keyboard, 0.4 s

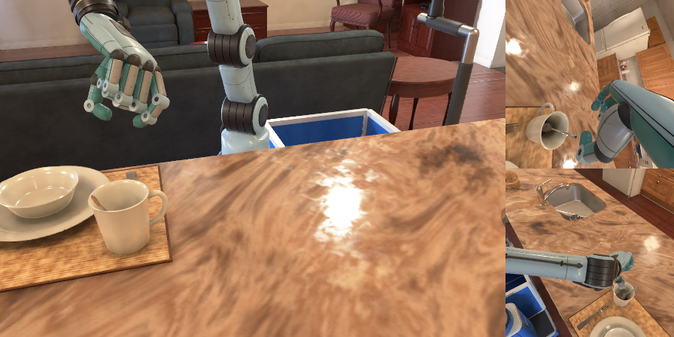R -209 264 603, -22 87 -45, 90 0 -44, 30, tips 20 23 128, 20 89 129, 7 52 88, -12 48 79, -25 47 71. Camera 484, -1 50 87, 100 2 0

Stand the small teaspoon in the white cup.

esc
